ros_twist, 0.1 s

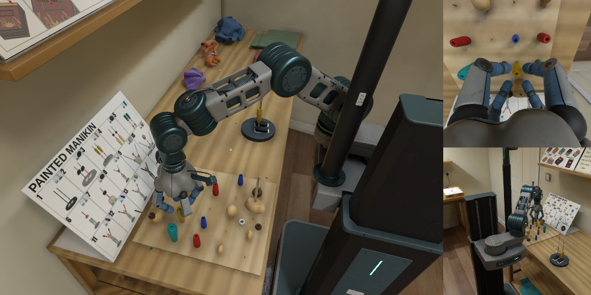R -244 551 96, 0 0 -100, -69 73 0, 37, tips 0 -28 157, 27 0 157, 0 28 158, -28 0 157. Base. Camera -670 307 758, 70 20 -68, 28 -96 0

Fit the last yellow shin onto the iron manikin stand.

twist: {linear: {x: -0.001, y: 0.009, z: -0.060}, angular: {x: 0.00, y: 0.00, z: 0.00}}
gripper: {position: 0.037}
thumb: {thumb_x: 0.000, thumb_y: 0.000, thumb_z: 0.000}
index: {index_x: 0.000, index_y: 0.000, index_z: 0.000}
middle: {middle_x: 0.000, middle_y: 0.000, middle_z: 0.000}
ring: {ring_x: 0.000, ring_y: 0.000, ring_z: 0.000}
cmd_vel: {linear: {x: 0.000, y: 0.000}, angular: {z: 0.00}}
